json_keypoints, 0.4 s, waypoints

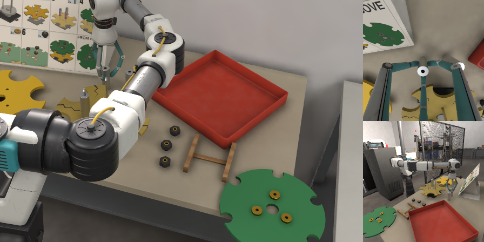R 688 -55 63, 0 0 -100, -61 -80 0, 23, tips 0 -20 199, 15 8 199, -15 9 199. Base. Camera -632 -438 1140, 73 6 -68, 14 -99 7
{"arm": {"points": [688.1, -55.0, 183.0, 700.9, -37.5, 63.0, 674.8, -71.9, 63.0], "thumb": [0.0, -19.5, 198.5], "index": [15.2, 8.5, 198.8], "middle": [-14.7, 8.5, 198.8]}, "base": [0.0, 0.0, 0.000]}

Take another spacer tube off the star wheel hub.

{"arm": {"points": [687.8, -55.3, 222.8, 704.2, -33.1, 102.8, 670.7, -76.7, 102.8], "thumb": [0.0, -26.5, 198.6], "index": [22.1, 12.3, 198.8], "middle": [-21.8, 12.4, 198.8]}, "base": [0.0, 0.1, 0.000]}
